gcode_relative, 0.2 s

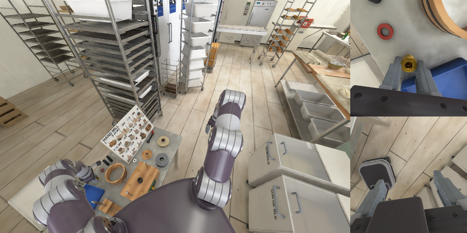R 398 -503 257, 0 0 -100, 0 -100 0, 94. L 475 411 35, 0 0 -100, -97 -25 0, 30. Base. Camera 17 -32 975, 63 -27 -73, -39 -92 0

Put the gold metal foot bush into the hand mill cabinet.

T2 G91 G1 X-0.3 Y-1.3 Z29.7 A0.0 B0.0 C0.5 S0.2
